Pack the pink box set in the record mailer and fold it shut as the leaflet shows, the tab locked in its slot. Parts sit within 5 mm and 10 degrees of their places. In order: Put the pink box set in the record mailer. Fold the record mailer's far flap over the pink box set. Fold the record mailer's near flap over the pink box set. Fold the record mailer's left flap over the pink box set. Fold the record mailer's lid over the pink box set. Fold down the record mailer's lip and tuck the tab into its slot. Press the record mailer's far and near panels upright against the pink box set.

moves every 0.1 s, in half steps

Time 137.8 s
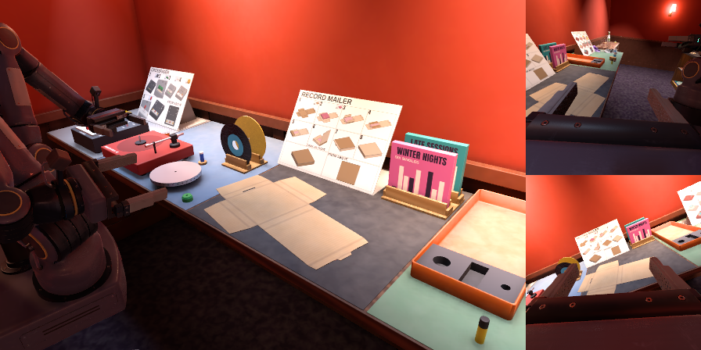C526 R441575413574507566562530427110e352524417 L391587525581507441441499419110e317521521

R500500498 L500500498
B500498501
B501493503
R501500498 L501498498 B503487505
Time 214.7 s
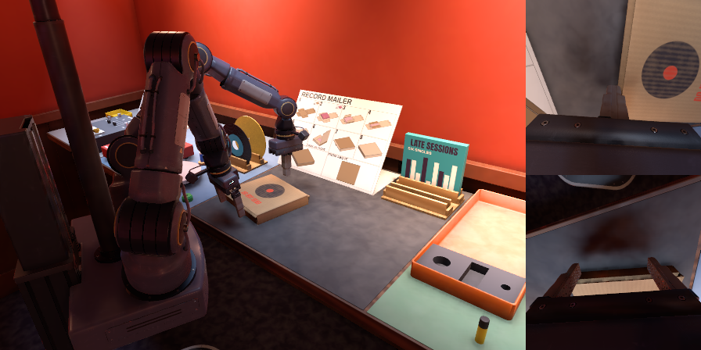C526 R466649501515598510444500583104e450528450 L512644545496600491417492444000e447546540

R504522501 L534532486502502516500
R502510501 L507538488
R507500504 L485526489
R515500511 L476510485
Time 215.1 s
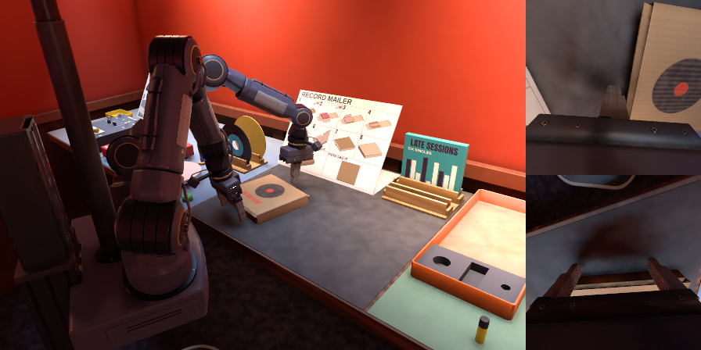C526 R467652502515598510445500583104e451530452 L515651542488599492418486445000e455553538

R519498512 L478500485
R519498510 L482498486
R514498507 L485496489
R510498506 L488498491500500502500
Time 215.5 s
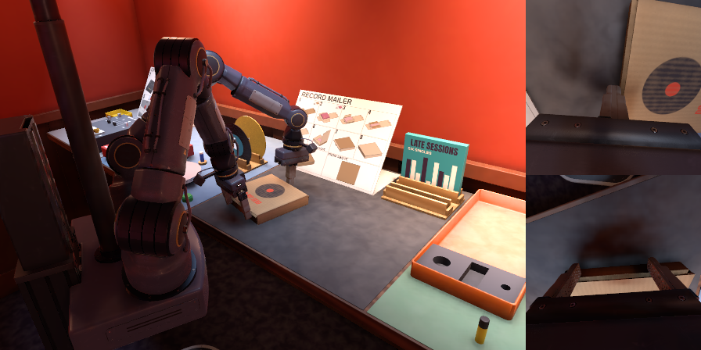C526 R471652504514599509444500583104e454531453 L512651540489599492418487445000e453549537

R508498506 L489498490
hold
hold
R500496498 L500500498
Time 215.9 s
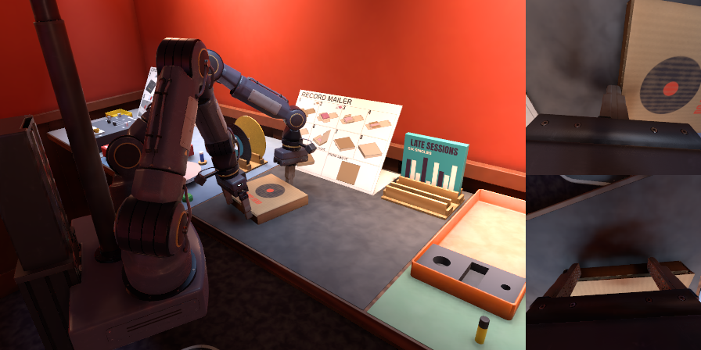C526 R471652504514599509444500583104e455531453 L511651540489599493418487445000e453549537

R492492494 L507496503499502502514
R484472485503500497500 L512474509500500500509
R481448480506500499500 L512452518501500496524
R490430476516498498500 L501442522507500488500e466468506
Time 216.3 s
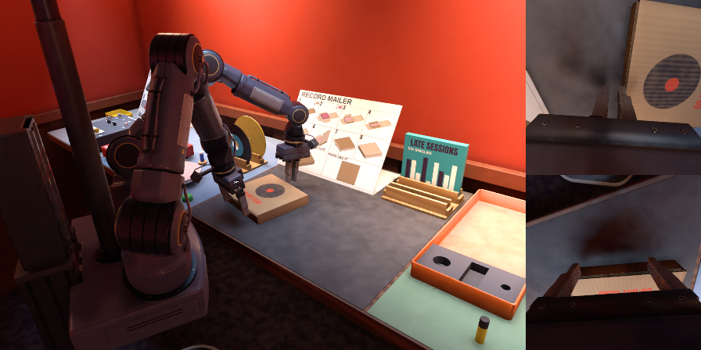C526 R469647502515598511444499583104e452527448 L513647542489599493417487445014e452548537

R502426475529496499500 L490448527513500478527
R510428473535494500500 L482454529518500471500
R512434474533494500500 L478456530519500467540
R508452482525496500500 L478458528521500466534
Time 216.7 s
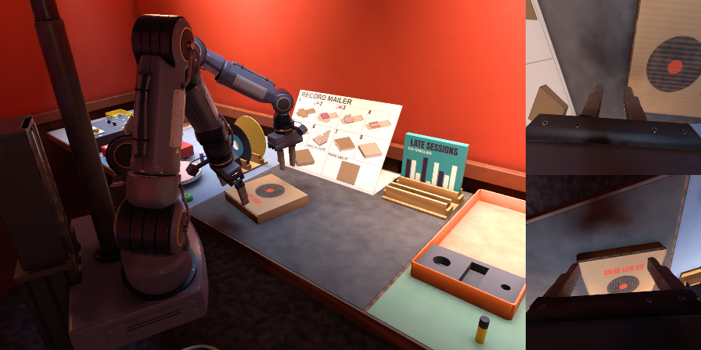C526 R470633497514593532441482579104e453518428 L511637548508600503417509445039e440537537

R505468486516498500500 L476456530521500466536
R503486493508500500500 L476458528519500469500
R501494498 L478460528517500469512
L484470518513500476500
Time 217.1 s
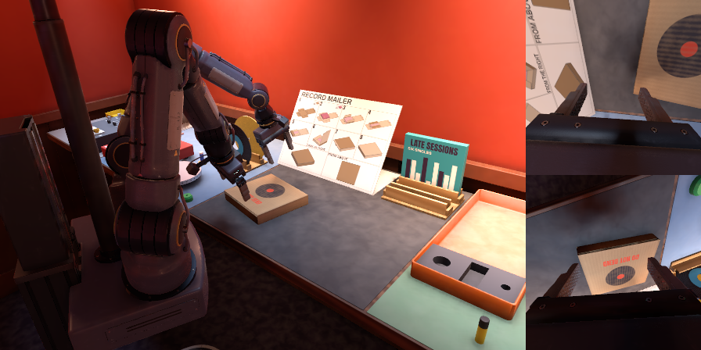C526 R471628496514591540441475577104e453517421 L506629555531594517422535448080e425528534

R498498499 L490482511509498486500
L495490503
hold
hold
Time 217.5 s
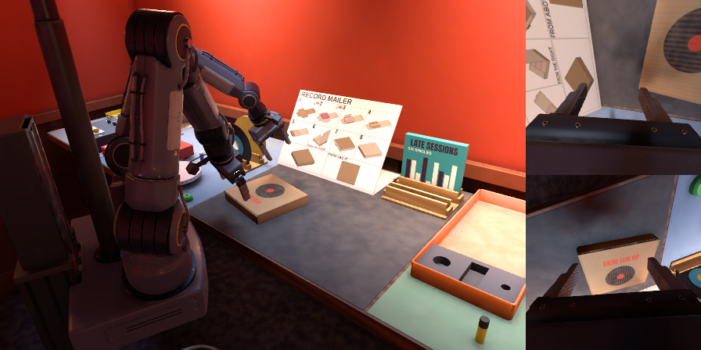C526 R471628496514591540441475577104e453517421 L505626556537591521425542449080e422525532

hold
hold
hold
hold
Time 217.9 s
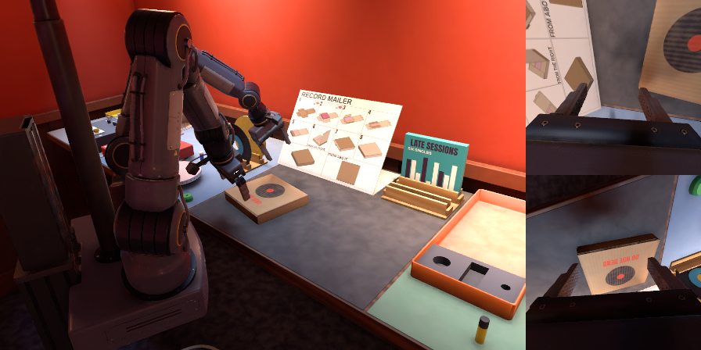C526 R471628496514591540441475577104e453516421 L505626556537591521425542449080e422526532

hold
hold
hold
hold
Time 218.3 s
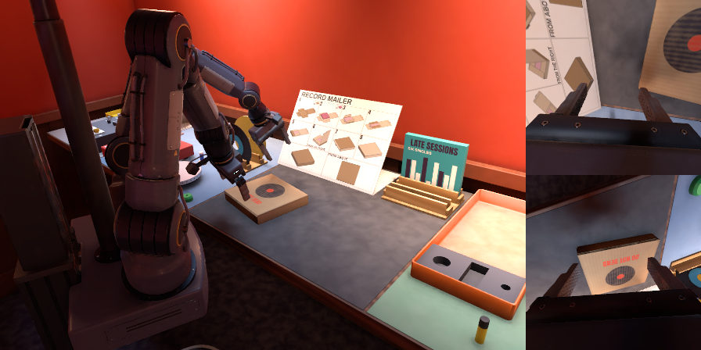C526 R471628496514591540441475577104e453516421 L505626556537591521425542449080e422526532

done
